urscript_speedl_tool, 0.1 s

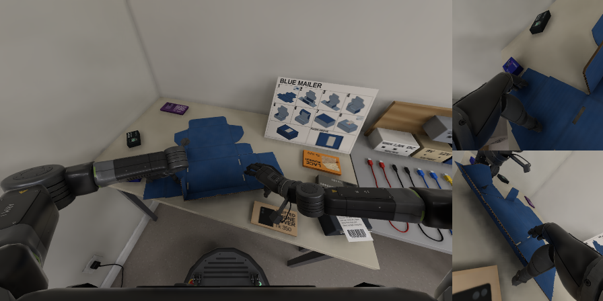R 118 558 305, -17 93 33, -60 -36 71, 96, tips 15 -13 123, 21 106 124, 4 106 125, -13 107 122, -28 105 102. L -260 596 348, -1 100 1, 96 2 -26, 93, tips 14 7 124, 21 -100 126, 4 -102 124, -12 -101 122, -28 -101 104. Base. Head 0 49. Camera 1411, 0 76 65, 100 0 0

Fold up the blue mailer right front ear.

speedl(in_tool([0.000, 0.000, 0.000, 0.00, 0.00, 0.00]), a=5) # right
rq_move(0) # right
set_thumb([0.000, 0.000, 0.000]) # right
set_index([0.000, 0.000, 0.000]) # right
set_middle([0.000, 0.000, 0.000]) # right
set_ring([0.000, 0.000, 0.000]) # right
set_little([0.000, 0.000, 0.000]) # right
speedl(in_tool([0.000, 0.000, 0.000, 0.00, 0.00, 0.00]), a=5) # left
rq_move(47) # left
set_thumb([0.000, 0.000, 0.000]) # left
set_index([0.000, 0.000, 0.000]) # left
set_middle([0.000, 0.000, 0.000]) # left
set_ring([0.000, 0.000, 0.000]) # left
set_little([0.000, 0.000, 0.000]) # left
set_base([0.000, 0.000, 0.00])
set_head([0.00, 0.00])
